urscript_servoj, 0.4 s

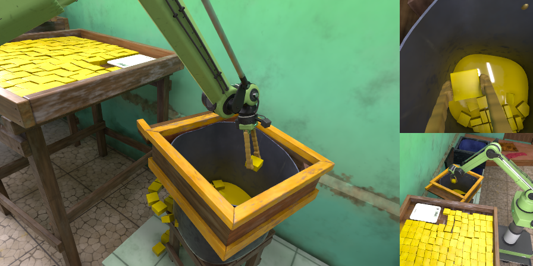R joints 19 62 139 -20 83 74, 840 -371 718, -2 -35 -94, -100 3 1, 51. Torso joints 255. Camera 114 -558 1258, 73 44 -52, 56 -82 9
servoj([0.3376, 1.0862, 2.4192, -0.3436, 1.4558, 1.2863])
rq_move(120)
set_torso([0.255])

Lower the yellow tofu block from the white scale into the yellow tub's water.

servoj([0.3334, 1.2823, 2.4894, -0.3539, 1.4930, 1.3865])
rq_move(132)
